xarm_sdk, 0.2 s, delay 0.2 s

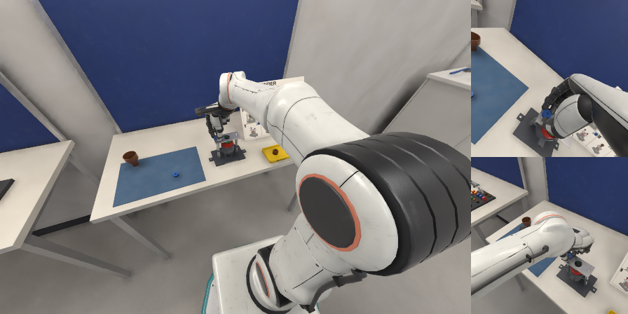R 595 77 146, 0 1 -100, 98 22 0, 15, tips 20 46 176, 34 82 178, 8 82 178, -14 60 79, -31 59 72. Camera 20 136 592, 68 -17 -72, -25 -97 0
arm.set_servo_cartesian([594.9, 76.5, 145.9, 179.9, -0.3, 102.8])
arm.set_gripper_position(91)
arm.move_thumb(20.2, 46.2, 175.9)
arm.move_index(34.4, 81.9, 177.9)
arm.move_middle(8.5, 82.4, 177.8)
arm.move_ring(-14.1, 60.2, 79.5)
arm.move_little(-31.1, 59.3, 72.2)

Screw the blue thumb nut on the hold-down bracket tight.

arm.set_servo_cartesian([594.5, 76.7, 146.2, 180.3, 0.0, 87.2])
arm.set_gripper_position(3)
arm.move_thumb(24.1, 71.6, 167.3)
arm.move_index(31.6, 69.6, 173.5)
arm.move_middle(8.0, 70.1, 172.4)
arm.move_ring(-14.3, 60.5, 79.0)
arm.move_little(-30.6, 59.3, 72.3)
